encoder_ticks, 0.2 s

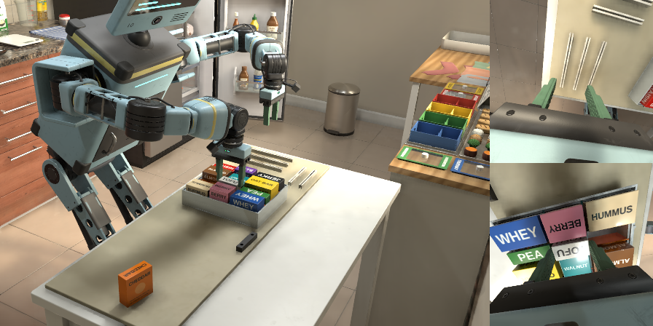R joints 122 18 -102 96 -88 79 -13, 488 -36 102, 0 0 -100, -100 -1 0, 64. L joints 137 70 -109 119 -85 86 -133, 434 351 168, 0 0 -100, -1 -100 0, 56. Torso joints 380. Base. Camera 1202 -1352 876, -41 81 -43, 88 47 5
3433,2248,889,3139,1042,2943,1904,64,3612,2849,811,3399,1079,3025,531,56,380,0,0,2048

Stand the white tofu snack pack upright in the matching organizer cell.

3428,2248,886,3137,1036,2938,1903,52,3612,2849,811,3399,1079,3025,531,56,380,0,0,2048
